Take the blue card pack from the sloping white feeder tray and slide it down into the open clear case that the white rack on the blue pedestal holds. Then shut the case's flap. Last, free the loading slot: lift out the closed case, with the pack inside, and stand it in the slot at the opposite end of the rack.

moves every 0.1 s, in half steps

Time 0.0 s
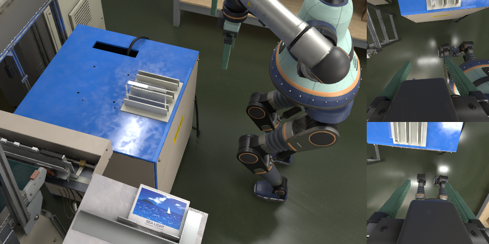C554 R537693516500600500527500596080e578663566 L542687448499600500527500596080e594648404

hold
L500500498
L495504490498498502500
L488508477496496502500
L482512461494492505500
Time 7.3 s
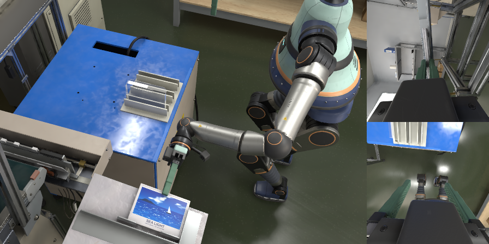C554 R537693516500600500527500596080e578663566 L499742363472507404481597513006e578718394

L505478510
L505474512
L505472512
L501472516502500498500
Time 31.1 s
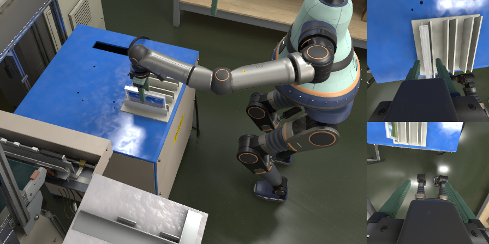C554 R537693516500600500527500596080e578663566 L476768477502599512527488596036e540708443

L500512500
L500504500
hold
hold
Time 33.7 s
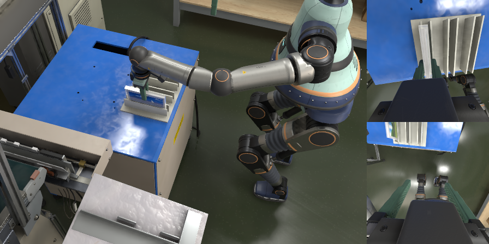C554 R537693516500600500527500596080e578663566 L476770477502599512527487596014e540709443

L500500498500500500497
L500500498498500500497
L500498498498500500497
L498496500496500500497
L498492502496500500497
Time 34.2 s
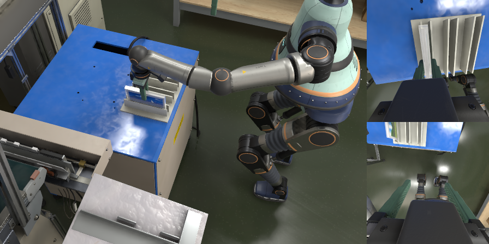C554 R537693516500600500527500596080e578663566 L476770477502599511527488596014e540709444

L498488504494500501497
L500486504492500503497
L503484506492500503500
L502480504494500501500
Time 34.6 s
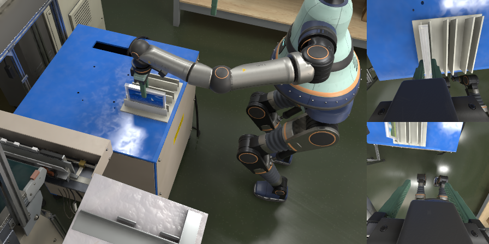C554 R537693516500600500527500596080e578663566 L476766478501600506527494596014e540707445

L500478504494500501500
L500476502494498503500
L502472504494500503500
L502468504494500501500
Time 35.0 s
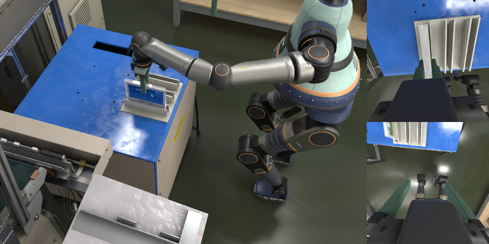C554 R537693516500600500527500596080e578663566 L476761479499600501526499596014e540705445

L503470506496500500500
L503472510
L503472514
L506476522
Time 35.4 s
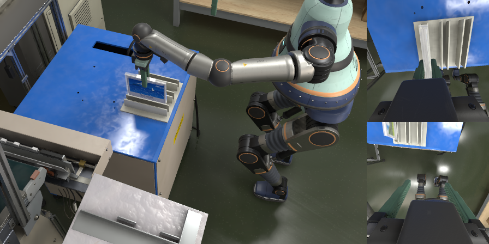C554 R537693516500600500527500596080e578663566 L477755480499600500526500596014e539702447

L508482525
L511488531
L512494541
L515500549e496494524
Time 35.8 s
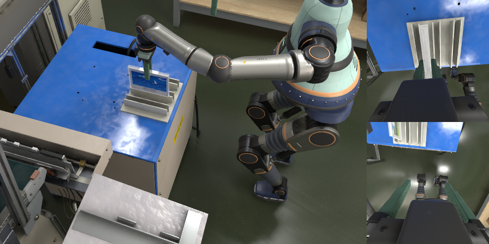C554 R537693516500600500527500596080e578663566 L479753489499600500526500597014e539701450

L517502557
L518502561
L516500563
L515498557
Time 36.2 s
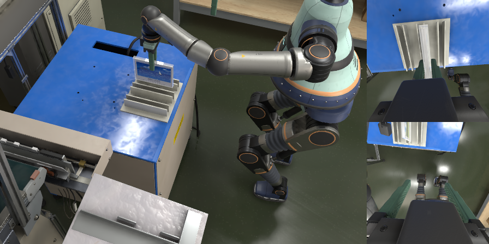C554 R537693516500600500527500596080e578663566 L483753502499600500526500596014e539700457

L514496547500500500497
L511500537500500500497
L507504530500500500497
L504508526500500500497
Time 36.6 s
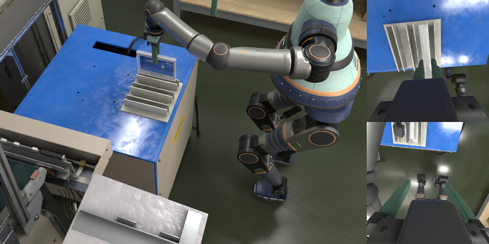C554 R537693516500600500527500596080e578663566 L485753509499600500526500597014e539701463

L504512522500500500497
L504512518500500500497
L503510510500500500497
L501506506500500500497
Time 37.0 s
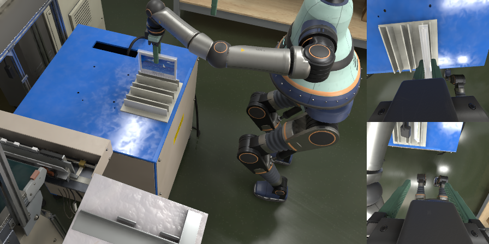C554 R537693516500600500527500596080e578663566 L486756513500600500526500597014e539701466

L500502502500500500497
L500500500500500500497
L500500498500500500497
L500500500500500500497
L500500500500500502497
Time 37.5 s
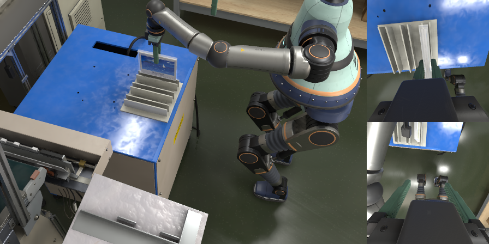C554 R537693516500600500527500596080e578663566 L486756513499600500526500597014e539702467

L500504502500500502497
L498508500500500500497
L500510502500500500497
L500510502
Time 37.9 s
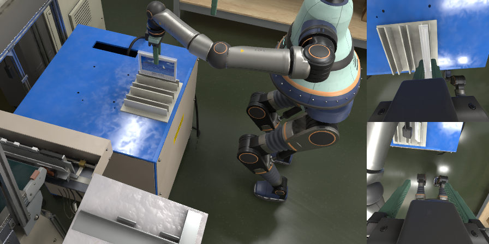C554 R537693516500600500527500596080e578663566 L486758513499600500526500597014e540703467

L500510500500500502497
L500510500
L502512500
L502512500
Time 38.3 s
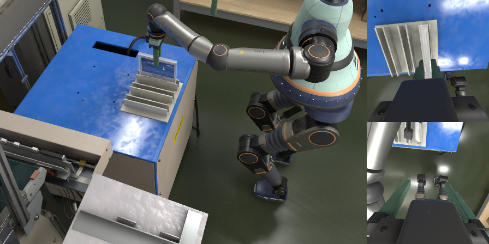C554 R537693516500600500527500596080e578663566 L486761513498600500526501597014e540704466

L500512500500500498497
L500510500
L500510500
L500510500
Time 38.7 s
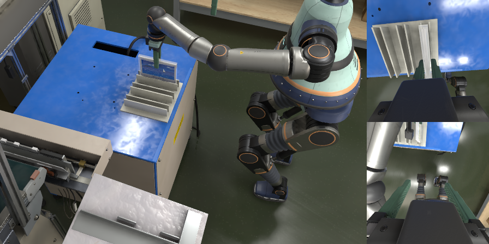C554 R537693516500600500527500596080e578663566 L486763513499600500526500597014e540705467

L500512498
L500512500
L498510500500500502497
L498510500
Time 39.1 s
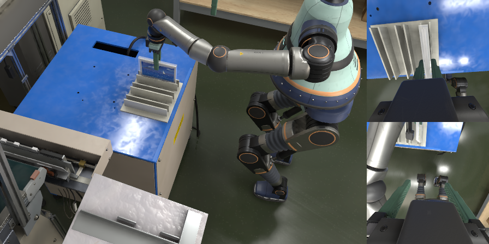C554 R537693516500600500527500596080e578663566 L486766513498600500526501597014e540707467

L500512500500500500497
L500512500
L500510500500500500497
L500508500
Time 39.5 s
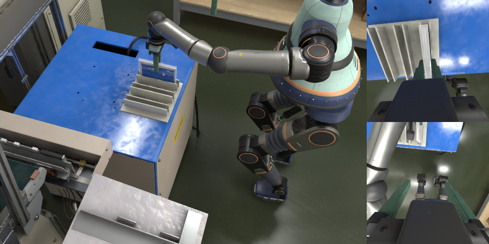C554 R537693516500600500527500596080e578663566 L486769513498600500526501597014e540708467

L500506500
L500504500500500500497
L500502500500500500497
L500502500502500500497
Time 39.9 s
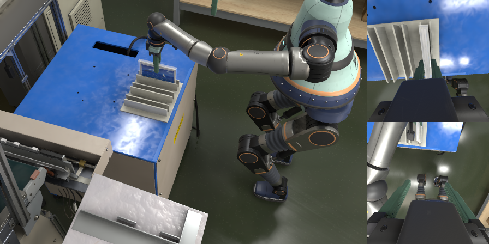C554 R537693516500600500527500596080e578663566 L486769513498600500526501597014e540708467

L500502500502500500497
L500500500500500500497
L502502502
hold
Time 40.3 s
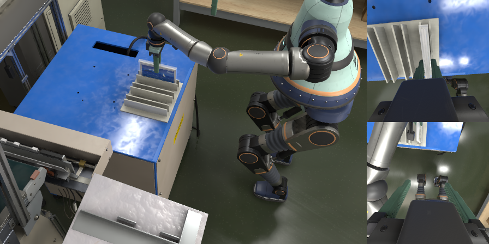C554 R537693516500600500527500596080e578663566 L486770513498600500526500596014e540709467

L500504500500500500497
L498506500500500500497
L500500500
hold
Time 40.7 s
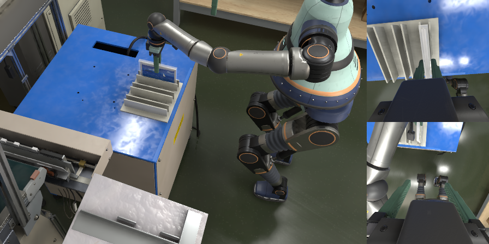C554 R537692516500600500527500596080e578663566 L486770513499600500526500596014e540709467

hold
hold
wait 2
L498500500500500500540
L498500500500500500540
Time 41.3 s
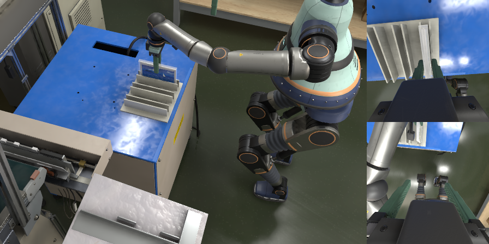C554 R537692516500600500527500596080e578663566 L486770513499600500526500597022e540709467

L500500500500500500540
L500500500500500500540
L500500500500500500540
L500500500500500500535
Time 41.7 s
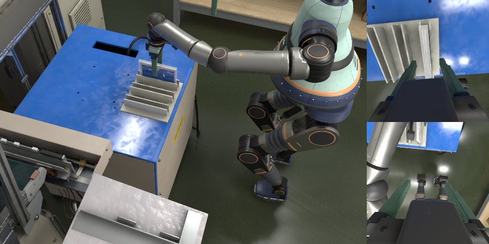C554 R537693516500600500527500596080e578663566 L486770513499600500526500597054e540709467

hold
hold
hold
hold
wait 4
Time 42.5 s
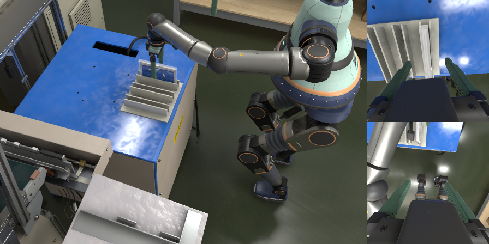C554 R537693516500600500527500596080e578663566 L486770513499600500526500597080e540709467

L500496500
L500488500
L500476500
L500462500
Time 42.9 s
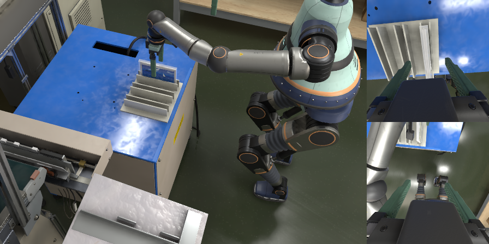C554 R537693516500600500527500596080e578663566 L486767513499600500526500597080e540707467

L502450500
L502446502
L502448498
L503454488
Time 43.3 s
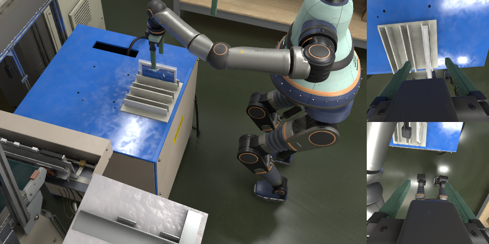C554 R537693516500600500527500596080e578663566 L486755513499600500526500597080e539703466

L506454475
L510452461
L514448451
L517452442
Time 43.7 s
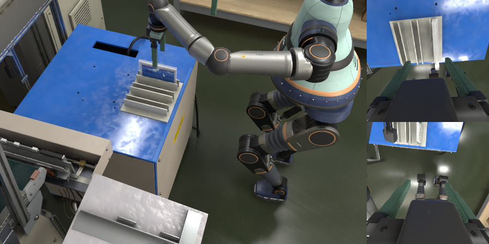C554 R537693516500600500527500596080e578663566 L488744504498600500526500597080e539700457

L518456438e504484431
L518460438
L515466448
L510476461
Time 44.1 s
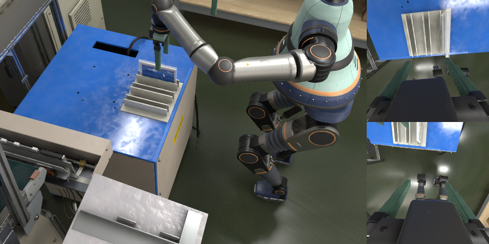C554 R537693516500600500527500596080e578663566 L492736491498600500526500597080e540697443

Re500500498 L506486475e506488473
L503494488
hold
hold
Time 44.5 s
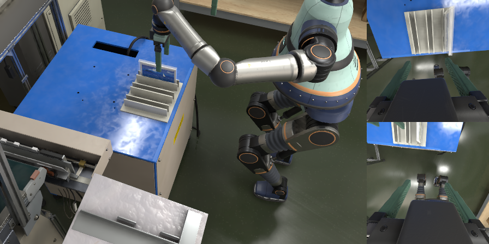C554 R537693516500600500527500596080e578663566 L492735489499600500526500597080e540695440

hold
hold
hold
hold
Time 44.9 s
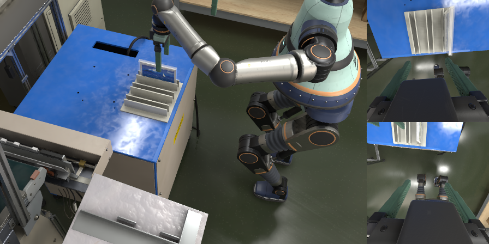C554 R537693516500600500527500596080e578663566 L492735489499600500526500597080e540695440

hold
hold
hold
hold
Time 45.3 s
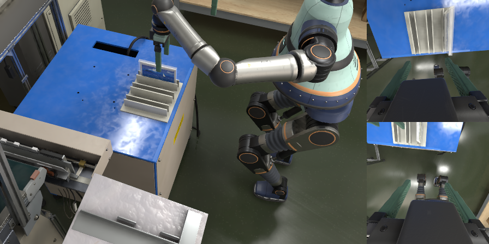C554 R537693516500600500527500596080e578663566 L492735489499600500526500597080e540695440

done
